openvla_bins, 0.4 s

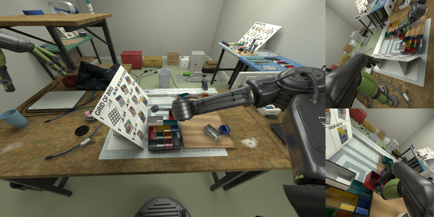R 68 38 590, 3 60 80, 9 -80 59, 0, tips 15 40 124, 16 53 126, 7 43 67, -10 40 60, -21 39 54. L -350 -82 306, 0 72 69, -69 50 -52, 96, tips 15 12 123, 21 -106 124, 4 -106 125, -13 -107 122, -28 -104 102. Base. Camera 541, 0 -72 -69

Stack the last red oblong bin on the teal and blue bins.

110 142 125 128 127 125 0 128 128 128 128 128 128 128 129 126 128 129 127 127 130 126 128 128 128 128 128 128 255 128 128 128 128 128 128 128 128 128 128 128 128 128 128 128 128 128 128
